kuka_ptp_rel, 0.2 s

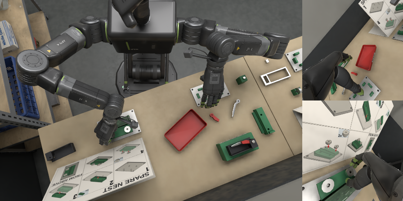R joints 134 28 -121 113 79 -81 114, 511 -138 58, -1 0 -100, 85 -53 -1, 41, tips 16 18 124, 24 74 125, 6 75 125, -10 40 66, -22 40 59. L joints 129 71 -68 137 98 -102 67, 340 254 204, 0 0 -100, -100 -2 0, 96, tips 15 12 123, 21 -106 124, 4 -106 125, -13 -107 122, -28 -104 102. Torso joints 178. Base. Camera 574 45 1009, -23 0 -97, -1 100 0

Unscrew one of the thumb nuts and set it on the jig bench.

R: PTP_REL {A1 -0.62, A2 -2.59, A3 -0.38, A4 -2.17, A5 2.50, A6 -2.90, A7 5.85}
R: GRIP(41.0)
R: SET_little({little_x 0.5, little_y -0.9, little_z 1.2})
L: PTP_REL {A1 -0.43, A2 0.21, A3 -0.27, A4 0.32, A5 -0.36, A6 0.36, A7 0.04}
SET_torso({t1 2.4})
